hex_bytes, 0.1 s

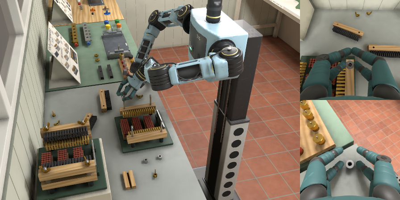R -38 1087 1721, 19 71 68, 96 1 -28, 27, tips 19 -22 131, 19 22 131, -19 22 131, -19 -22 131. L -154 950 1340, -69 70 -17, -24 0 97, 0, tips 19 10 128, 19 -4 126, -19 -15 130, -19 15 130. Base. Camera 1115, -1 59 81, 100 1 0

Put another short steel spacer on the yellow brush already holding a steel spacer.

800800800800800800D6580080080080080080080080080080081E800800800800800800800FFF800800800800800800800800800800800800800800800
